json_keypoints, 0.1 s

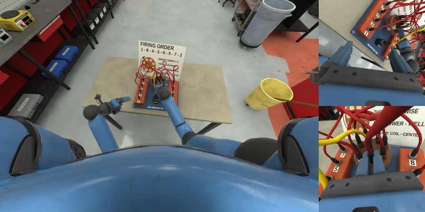R 667 -4 134, 87 16 -46, 18 -98 0, 14. L 429 235 215, 62 -35 -70, 28 -74 61, 94. Base. Head 0 63. Camera 91 0 832, 46 0 -89, 0 -100 0
{"right": {"points": [562.3, -22.6, 189.8, 664.2, 12.8, 134.5, 670.1, -20.3, 134.4]}, "left": {"points": [355.1, 277.6, 299.6, 445.1, 193.4, 250.0, 413.1, 277.4, 180.0]}, "base": [0.0, 0.0, 0.000], "head": [0.000, 1.099]}

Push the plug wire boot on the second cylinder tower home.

{"right": {"points": [563.0, -22.4, 180.8, 665.5, 6.1, 124.4, 669.0, -13.6, 124.3]}, "left": {"points": [356.3, 277.6, 299.0, 446.3, 193.5, 249.3, 414.1, 277.6, 179.4]}}
